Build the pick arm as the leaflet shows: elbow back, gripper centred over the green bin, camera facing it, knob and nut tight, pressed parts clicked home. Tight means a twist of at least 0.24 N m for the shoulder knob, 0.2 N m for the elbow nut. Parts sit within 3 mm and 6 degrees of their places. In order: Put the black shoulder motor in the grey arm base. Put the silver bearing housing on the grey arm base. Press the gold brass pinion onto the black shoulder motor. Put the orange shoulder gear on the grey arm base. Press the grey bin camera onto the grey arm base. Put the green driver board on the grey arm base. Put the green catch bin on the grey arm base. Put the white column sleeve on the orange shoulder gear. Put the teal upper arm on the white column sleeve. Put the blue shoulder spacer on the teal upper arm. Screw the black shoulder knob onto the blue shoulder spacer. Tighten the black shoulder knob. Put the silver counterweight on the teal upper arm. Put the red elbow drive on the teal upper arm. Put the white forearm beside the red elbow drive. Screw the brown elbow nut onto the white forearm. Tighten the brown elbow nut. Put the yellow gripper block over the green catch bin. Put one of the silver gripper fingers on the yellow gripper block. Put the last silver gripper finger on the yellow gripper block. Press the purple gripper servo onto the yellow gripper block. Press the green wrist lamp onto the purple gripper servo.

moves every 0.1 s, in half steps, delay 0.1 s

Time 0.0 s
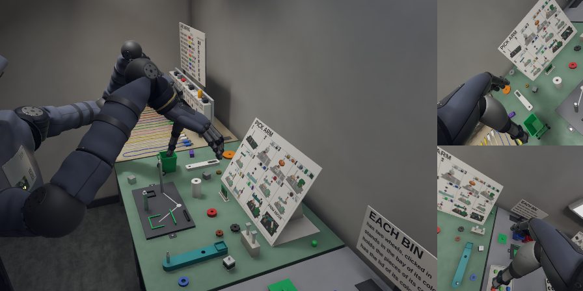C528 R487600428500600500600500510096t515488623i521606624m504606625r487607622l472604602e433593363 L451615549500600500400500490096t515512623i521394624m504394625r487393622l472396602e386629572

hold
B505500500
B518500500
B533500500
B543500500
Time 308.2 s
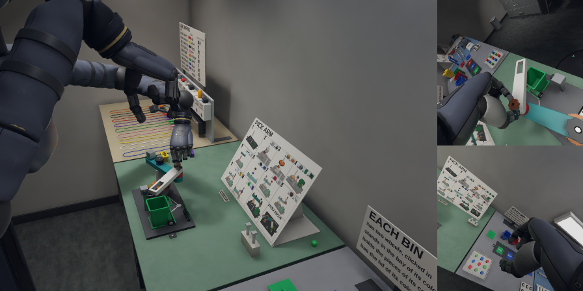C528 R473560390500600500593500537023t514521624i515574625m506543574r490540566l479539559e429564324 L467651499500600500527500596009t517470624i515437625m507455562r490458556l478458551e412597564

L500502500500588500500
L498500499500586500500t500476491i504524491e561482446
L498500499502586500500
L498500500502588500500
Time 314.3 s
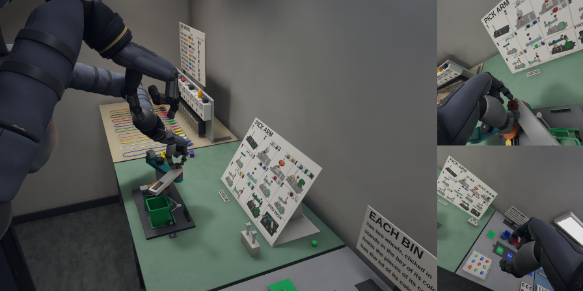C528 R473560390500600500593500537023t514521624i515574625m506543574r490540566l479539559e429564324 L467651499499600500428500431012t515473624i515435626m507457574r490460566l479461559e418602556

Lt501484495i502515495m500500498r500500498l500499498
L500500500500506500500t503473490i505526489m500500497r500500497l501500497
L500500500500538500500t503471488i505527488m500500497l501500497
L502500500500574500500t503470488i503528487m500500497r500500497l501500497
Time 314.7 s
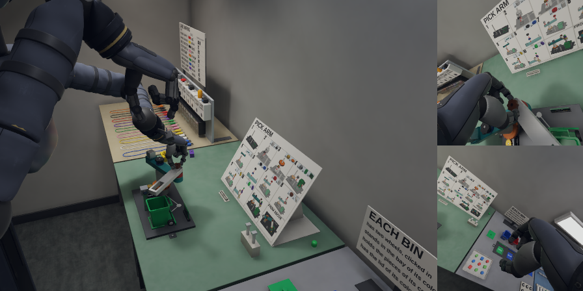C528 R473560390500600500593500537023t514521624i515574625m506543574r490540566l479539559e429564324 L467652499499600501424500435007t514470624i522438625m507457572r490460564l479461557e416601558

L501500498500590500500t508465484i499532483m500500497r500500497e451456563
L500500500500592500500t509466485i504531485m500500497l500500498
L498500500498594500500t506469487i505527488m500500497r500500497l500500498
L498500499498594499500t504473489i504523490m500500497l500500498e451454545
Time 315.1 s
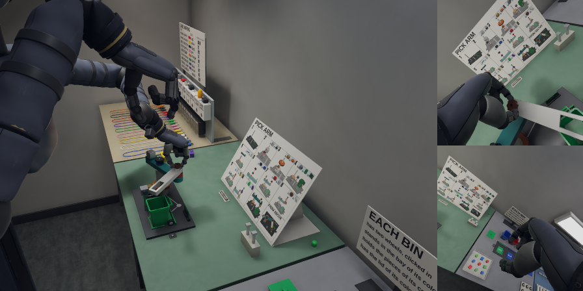C528 R473560390500600500593500537023t514521624i515574625m506543574r490540566l479539559e429564324 L467652499499600502400499495008t516470624i515438625m507457568r490460561l479461555e406592571

L498502499498592500500t502478492i504521492m500500497r500499497l500499498
L497502497498588500500t501482494i503517494m500500497l500499498e486448520
L497502497498576500500t501484495i503516495e506438509
L497502497498564500500t501485495i502515495m500499498r499499498l500499499e522434497
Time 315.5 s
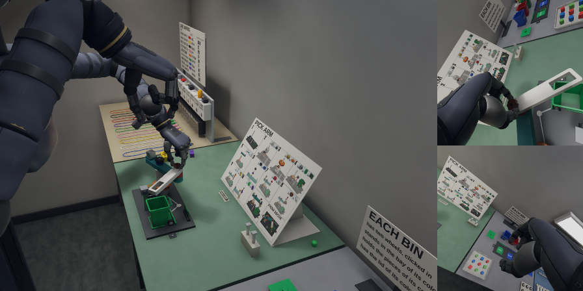C528 R473560390500600500593500537023t514521624i515574625m506543574r490540566l479539559e429564324 L467652498500600501419499558008t516470624i515437625m507457564r491459558l479460552e403580575

L498502499498558500500t502484495i503516494e526446490
L498502500500556500500t502482494i503517494r499499499l500499499
L498502500500556500500t502480494i503519493m500499499r500498499e518492490
L498502499500558502500t502476492i504522492
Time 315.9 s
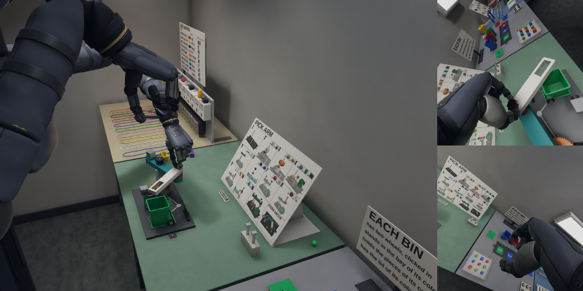C528 R473560390500600500593500537023t514521624i515574625m506543574r490540566l479539559e429564324 L467652499501600501451499587009t516471624i516437625m507456563r490458556l478459551e407572573

L498502499500564502500t502474491i504524490
L498502500498578500500
L498502499498590500500t502475491e545528465
L498502499500594500500t502476491i504522491
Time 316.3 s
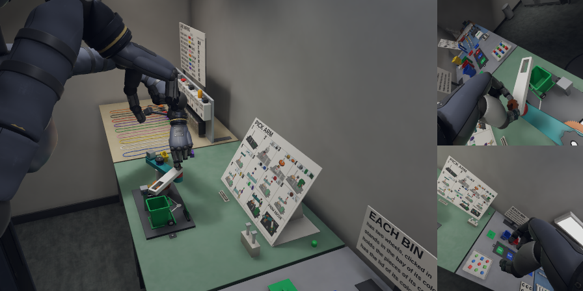C528 R473560390500600500593500537023t514521624i515574625m506543574r490540566l479539559e429564324 L467652499501600500502500600009t516470624i515438625m507455562r490457556l478459551e414578568

L498502499500594502500t502477492i504521492
L498502499500594502500e563508438
L496502499502594501500t501478492i504520492
L496502501502594500500
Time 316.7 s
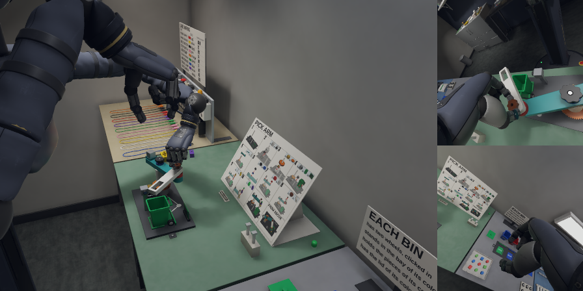C528 R474560390500600500593500537023t514521624i515574625m506543574r490540566l479539559e429564324 L467652499501600499573500569009t517471624i517438625m507455562r490457556l478459551e426580556

L496502501502594501500e547494437
L498502500502594501500t500475491i502521491
L499502502502594501500t501474490i502522491
L499502502502592500500e526488455
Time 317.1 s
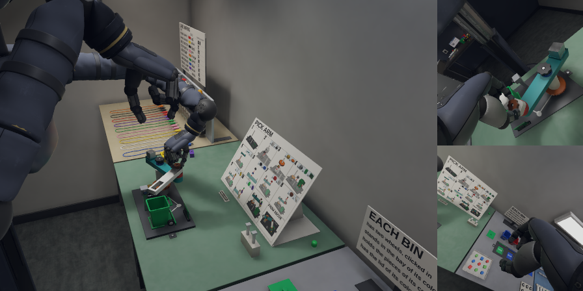C528 R473560390500600500593500537023t514521624i515574625m506543574r490540566l479539559e429564324 L466652499500600498599500514009t517471624i516438624m507455562r490457556l478459551e435579544

L499500502502576500500
L498500500502540501500
Lt500476491
L498502500502502500500
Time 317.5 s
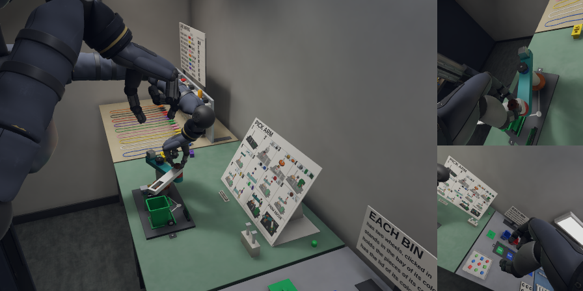C528 R474560390500600500593500537023t514521624i515574625m506543574r490540566l479539559e429564324 L466652499499600499596500471009t517471624i515438625m507455562r490457556l478459551e437577539

Lt499477492i504521492
L498500500t499487496i502512496
Lt500499500i500501500
Lt500501500i499499500
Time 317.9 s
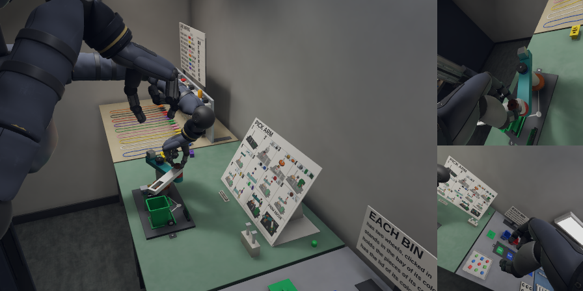C528 R473560390500600500593500537023t514521624i515574625m506543574r490540566l479539559e429564324 L466652499499600499596500471011t517472624i515437625m507455562r490457556l478459551e437577539

Lt501502500i500497500
Lt500503500i500496500
hold
Lt500502500
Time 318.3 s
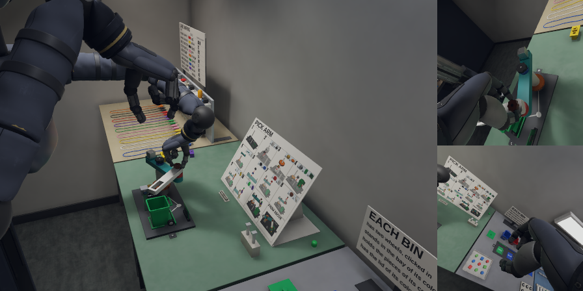C528 R473560390500600500593500537023t514521624i515574625m506543574r490540566l479539559e429564324 L466652499500600499596500471016t517475624i515433625m507455562r490457556l478459551e437577539

Li500499500m500501503r500501502l500501501
L500498500500480500500t499501500i500498500m500501506r500504503l501502505
L500494500500438498500t498501500i500498500r500501505l500501504e488504526
L500494502502408500500i500498500m499500506r500501503l500501503
L500496502500398500500m499500506r500499505l500500502
